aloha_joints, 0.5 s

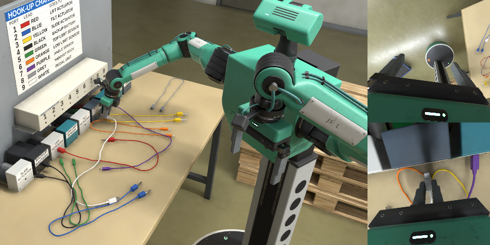R joints 118 116 -139 93 65 -59 49, 289 -761 844, 12 -19 -97, -85 -52 -1, 15. L joints 130 52 -93 95 119 -115 48, 505 317 1404, 0 0 -100, 0 -100 0, 110. Torso joints 718. Base. Camera 1088 761 1968, -54 -63 -56, -80 60 8
[2.272, 0.912, -1.631, 1.655, 2.071, -2.013, 0.845, 1.00, 2.064, 2.020, -2.422, 1.631, 1.139, -1.028, 0.852, 0.14, 0.718, 0.000, 0.000, 0.000]

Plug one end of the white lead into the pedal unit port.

[2.272, 0.912, -1.630, 1.655, 2.071, -2.013, 0.846, 1.00, 2.082, 1.996, -2.435, 1.589, 1.178, -1.019, 0.834, 0.00, 0.718, 0.000, 0.000, 0.000]
